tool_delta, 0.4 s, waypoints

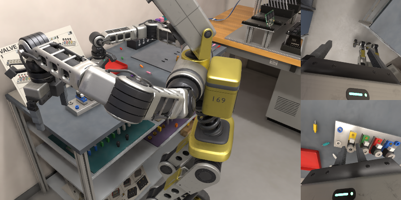R -242 707 1164, 0 100 0, -28 0 -96, 29. L -279 488 608, 0 100 0, 30 0 95, 110. Base. Camera 805, 0 59 81, 100 -1 0

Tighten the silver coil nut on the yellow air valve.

R500500499500500467488 L500500500 B500500500
